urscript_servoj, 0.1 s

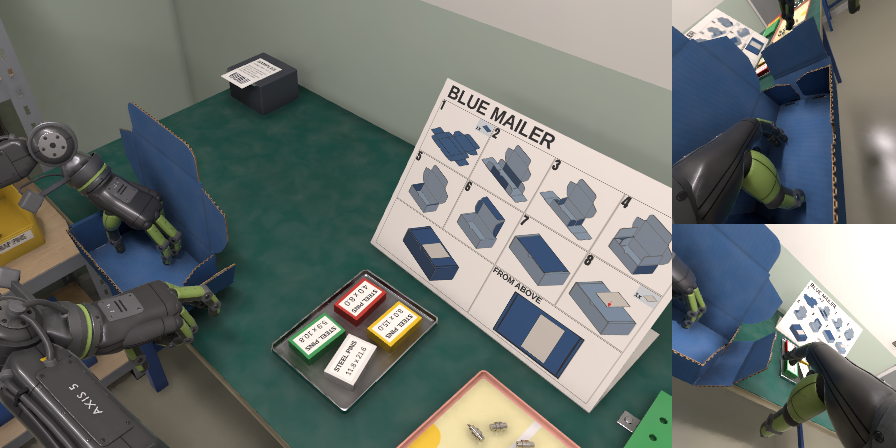R joints 32 40 -60 137 -8 -111 81, 405 -192 895, 28 -13 -95, 87 -39 31, 96, tips 15 -9 124, 24 103 125, 7 102 125, -10 40 66, -21 39 59. L joints 51 10 -44 62 66 -71 -48, 558 9 816, 1 -1 -100, -23 97 -1, 73, tips 16 -1 124, 24 -89 125, 6 -89 125, -10 -40 64, -22 -40 58. Torso joints 413. Base. Camera 106 -575 1506, 65 32 -69, 44 -90 0
servoj([0.5655, 0.7055, -1.0520, 2.3953, -0.1329, -1.9365, 1.4073]) # right
rq_move(0) # right
set_thumb([0.015, -0.009, 0.124]) # right
set_index([0.024, 0.103, 0.125]) # right
set_middle([0.007, 0.102, 0.125]) # right
set_ring([-0.010, 0.040, 0.066]) # right
set_little([-0.021, 0.039, 0.059]) # right
servoj([0.8938, 0.1748, -0.7716, 1.0809, 1.1468, -1.2390, -0.8318]) # left
rq_move(60) # left
set_thumb([0.016, -0.001, 0.124]) # left
set_index([0.024, -0.089, 0.125]) # left
set_middle([0.006, -0.089, 0.125]) # left
set_ring([-0.010, -0.040, 0.064]) # left
set_little([-0.022, -0.040, 0.058]) # left
set_torso([0.413])
set_base([0.000, 0.000, 0.0000])

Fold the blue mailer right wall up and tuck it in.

servoj([0.5686, 0.7035, -1.0486, 2.3849, -0.1272, -1.9288, 1.4050]) # right
set_index([0.024, 0.103, 0.126]) # right
set_middle([0.006, 0.102, 0.125]) # right
servoj([0.8744, 0.1708, -0.7798, 1.0446, 1.1431, -1.2226, -0.8621]) # left
rq_move(70) # left
set_thumb([0.016, -0.005, 0.124]) # left
set_index([0.024, -0.090, 0.126]) # left
set_middle([0.006, -0.089, 0.126]) # left
set_little([-0.021, -0.040, 0.058]) # left
set_base([0.000, 0.000, -0.0003])
